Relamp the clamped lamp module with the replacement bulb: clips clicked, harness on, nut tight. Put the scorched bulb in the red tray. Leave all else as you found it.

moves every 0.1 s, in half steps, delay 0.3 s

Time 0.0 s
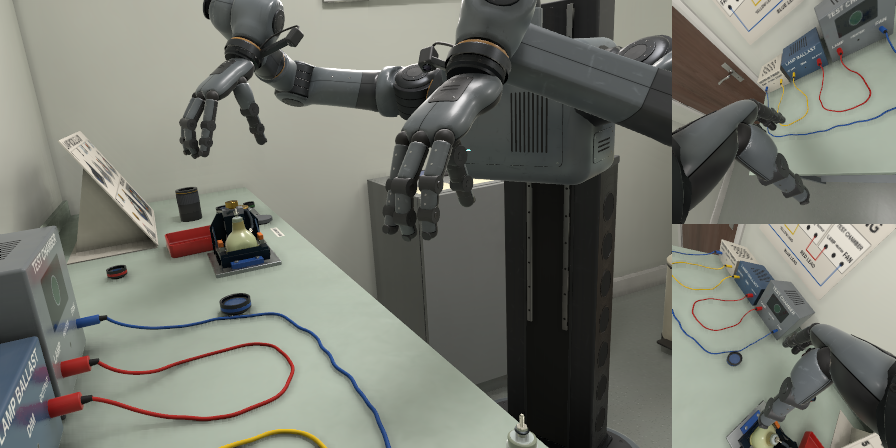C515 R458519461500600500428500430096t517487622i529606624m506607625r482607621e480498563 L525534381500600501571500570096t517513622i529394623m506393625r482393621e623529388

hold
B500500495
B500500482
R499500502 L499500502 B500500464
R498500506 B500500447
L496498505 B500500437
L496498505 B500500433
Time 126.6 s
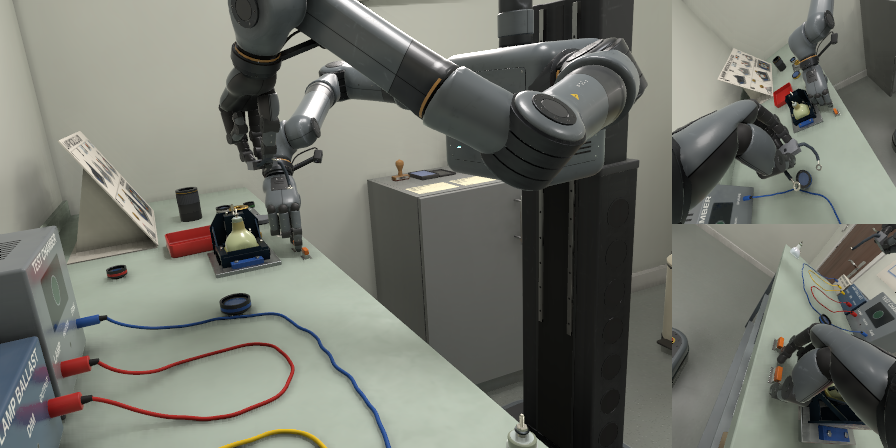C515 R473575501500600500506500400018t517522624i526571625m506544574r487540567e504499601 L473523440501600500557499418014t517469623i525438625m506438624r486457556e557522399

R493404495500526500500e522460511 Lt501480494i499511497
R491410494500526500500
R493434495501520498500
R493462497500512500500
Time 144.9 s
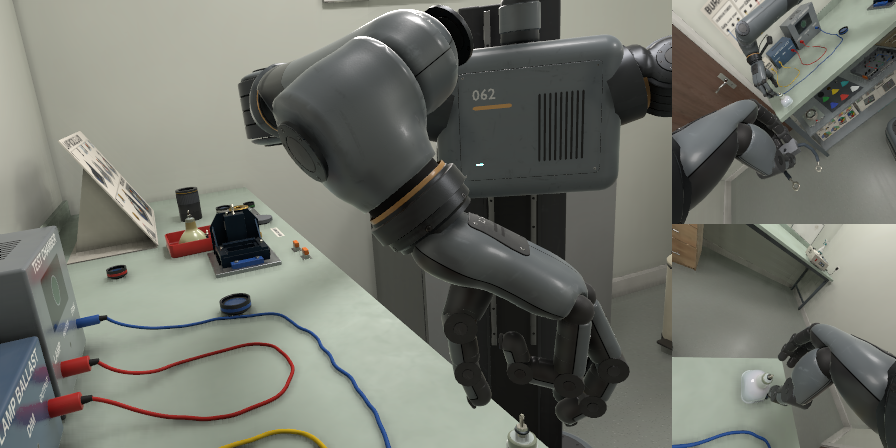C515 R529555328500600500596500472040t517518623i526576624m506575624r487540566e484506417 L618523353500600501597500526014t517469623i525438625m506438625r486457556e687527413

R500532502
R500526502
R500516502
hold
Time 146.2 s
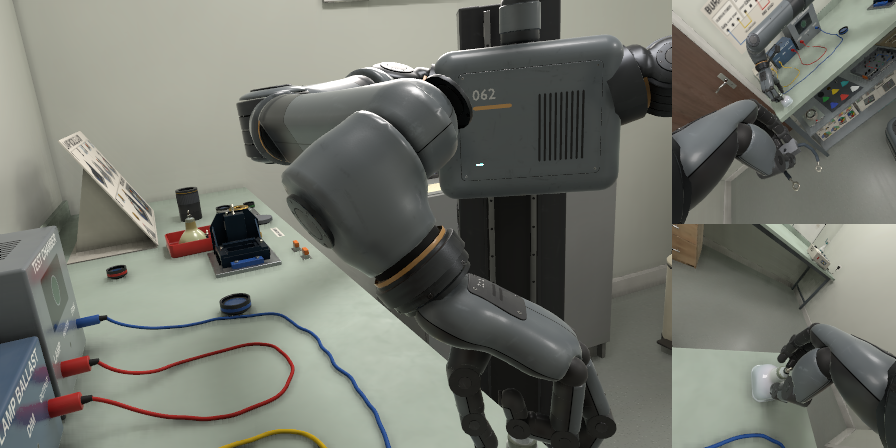C515 R529564329500600500596499472029t517524623i526570624m506568625r487540566e483511418 L618523353500600501597500526014t517469623i525438625m506438625r486457556e687527413

Rt500504500m500495500
Rt500504500i500496500m500495500 Lt503481494i500511496m499507497
Rt500504500i500496500m500495500
Rt500499500m500500499
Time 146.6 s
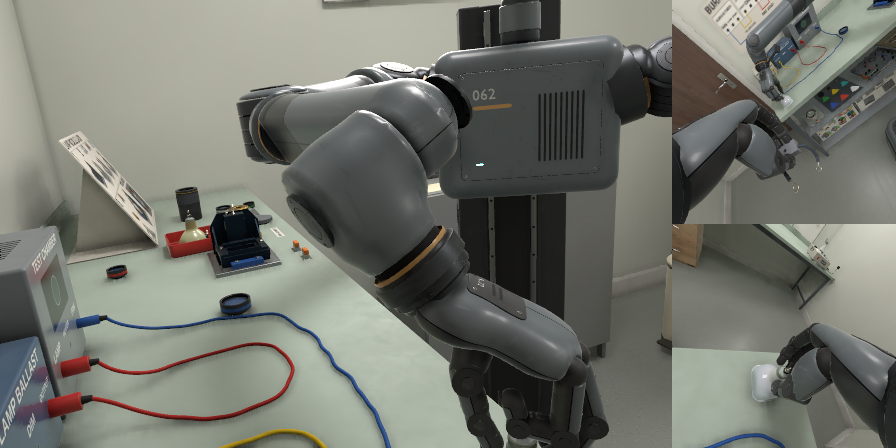C515 R529564329500600500596499472019t517528623i525566624m506562625r487540566e483511418 L618523353500600501597500526015t516470623i525439625m506438624r486457556e687527413

Ri500496500m500501499
Rt500504499i500499500m500497499
Rt501514497i500497499m500493498r500500498
Rt501515496i500496498m500492497r500500497
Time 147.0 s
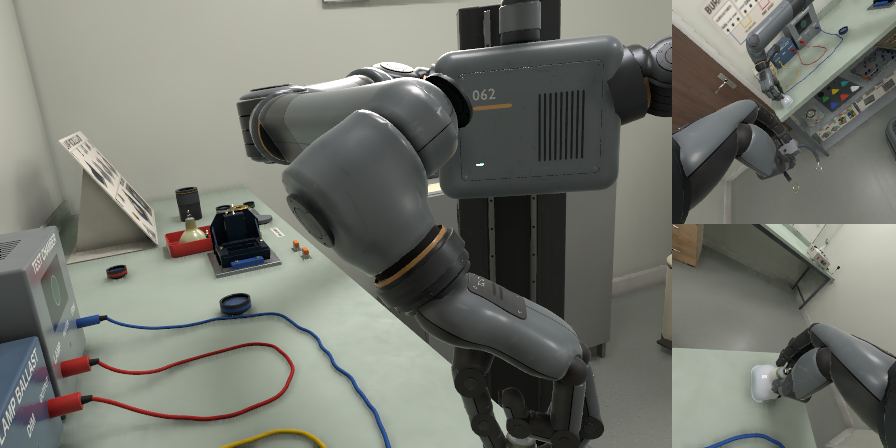C515 R529564329500600500596499472017t517528624i525562625m506561624r487540566e483511418 L618523353500600501597500526015t516470623i525439625m506438624r486457556e687527413

Rt502516496i500495498m500492497
Rt502515495i500494498r500500497
Rr500500497
R500490500m500491496
R500470500t501514496r500500497
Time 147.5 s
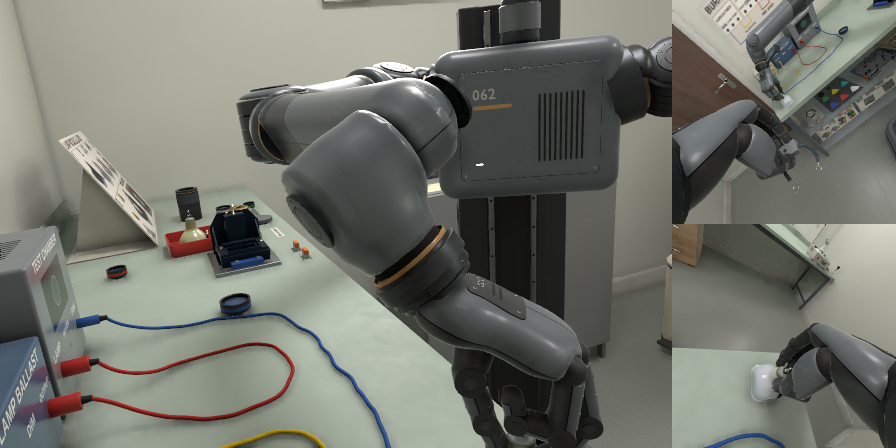C515 R529564329501600500596499472013t517531623i525562624m506560625r487540563e483511418 L618523353500600501597500526015t516470623i525439625m506438624r486457556e687527413

R500448500
R500436500e501468498
R500446500t501516495i499492498m500490496r500501498
R500474500t501518494i499491497m500489495
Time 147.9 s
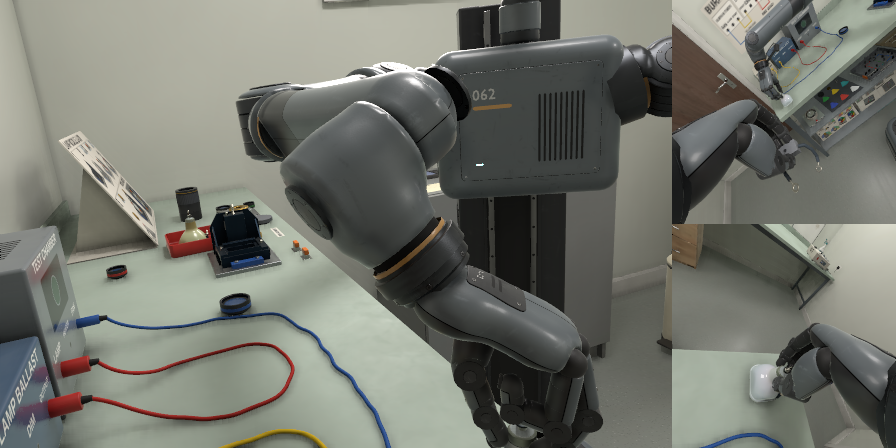C515 R529560329501600500596499472013t517531623i525562624m506559625r487540560e482508418 L618523353500600501597500526015t516470623i525439625m506438624r486457556e687527413

Rt501521493i499490497m500488495r500501498
R500500500r500501499
Rm500488494r500501499
Rt502520493r500501499 B500500498
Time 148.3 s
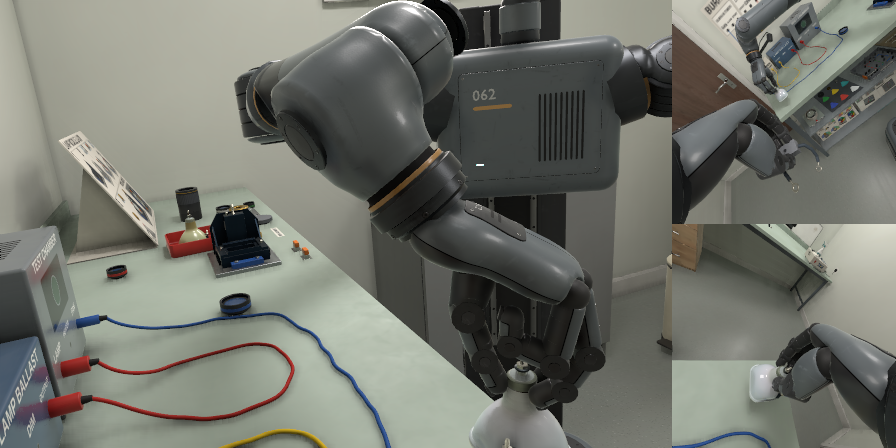C515 R529552329500600500596500472013t517531623i525562624m506559625r487541558e483505418 L618523353500600501597500526015t516470623i525439625m506438624r486457556e687527413

B498500491
B496500480
R497498503 B494500469
R495498503 L495498503 B492500460
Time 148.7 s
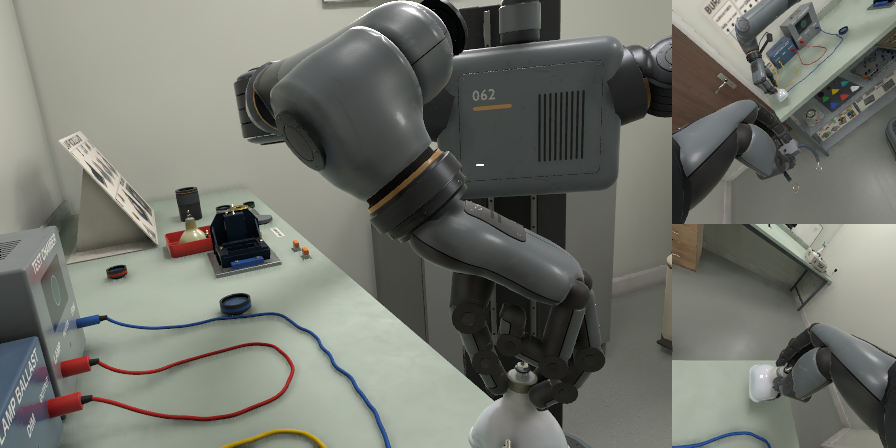C515 R529552329500600500596499472012t517532623i525562624m506559625r486543556e482505419 L618523353500600501597500526015t516470623i525439625m506438624r486457556e687527412

B491500452
L498498501 B489501444
R498498501 B488501438
B486501433
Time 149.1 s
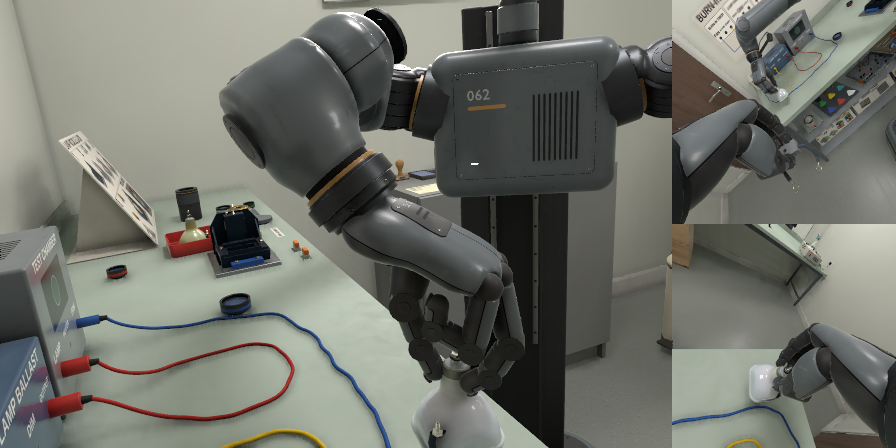C515 R514552339500600500593500462012t517532623i525562624m506559625r486543556e475505434 L605523353500600501599500516015t516470623i525439625m506438624r486457556e678527404

L497498504 B485501429
B485501424
B485501420
R500500503 B484501419
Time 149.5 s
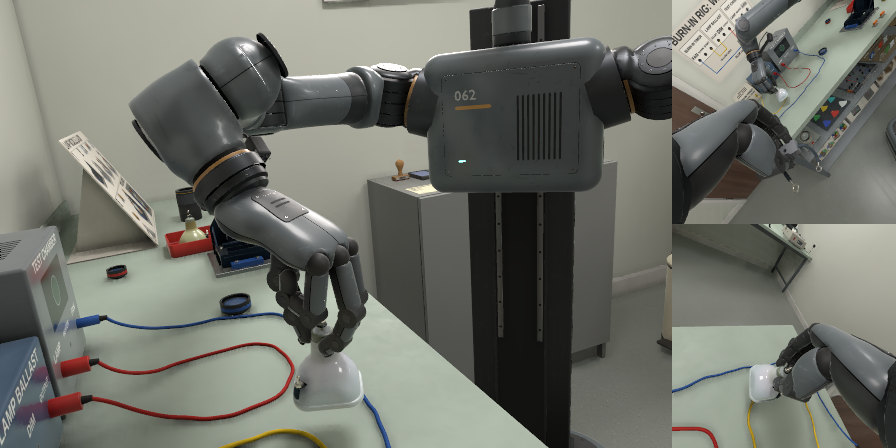C515 R487552360500600500584499445012t517532623i525562624m506559625r486543556e468505463 L579523357500600502600500497015t516470623i525439625m506438624r486457556e660527392

B484501420
B484501421
B485501424
R501498498 B485501427
